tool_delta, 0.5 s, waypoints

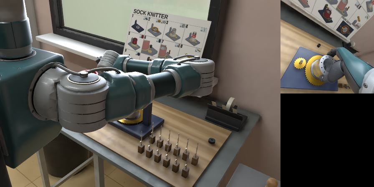R -25 528 900, -1 100 1, 78 1 62, 68, tips 15 5 125, 24 88 125, 6 89 125, -10 43 56, -22 42 51. Base. Camera 636, 2 48 88, 100 -4 0

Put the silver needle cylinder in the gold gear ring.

R500500511500500500485t501518499i499490500m500491499r500500500l500500500 B500500500
